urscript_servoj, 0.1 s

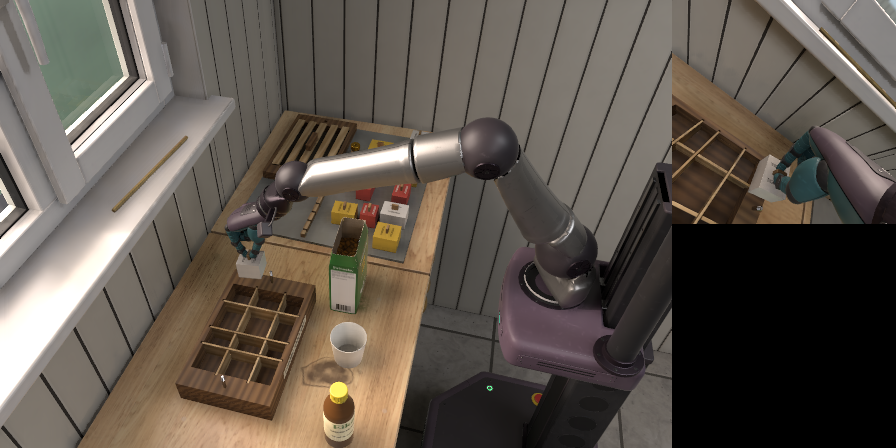R joints -26 38 -22 76 12 32 4, 696 127 167, 0 0 -100, 100 1 0, 0, tips 15 37 124, 16 53 125, 6 46 63, -10 42 56, -22 42 50. Torso joints 681. Base. Camera 284 886 1052, 20 -70 -69, -96 -27 -1
servoj([-0.4543, 0.6654, -0.3920, 1.3239, 0.2124, 0.5557, 0.0653])
rq_move(255)
set_thumb([0.015, 0.037, 0.124])
set_index([0.016, 0.053, 0.125])
set_middle([0.006, 0.046, 0.063])
set_ring([-0.010, 0.042, 0.056])
set_little([-0.022, 0.042, 0.050])
set_torso([0.681])
set_base([0.000, 0.000, 0.0000])

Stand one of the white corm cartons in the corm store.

servoj([-0.4811, 0.7556, -0.3899, 1.2609, 0.2141, 0.5265, 0.1112])
set_thumb([0.016, 0.047, 0.121])
set_index([0.018, 0.042, 0.121])
set_middle([0.006, 0.045, 0.063])
set_ring([-0.010, 0.041, 0.057])
set_little([-0.021, 0.042, 0.050])
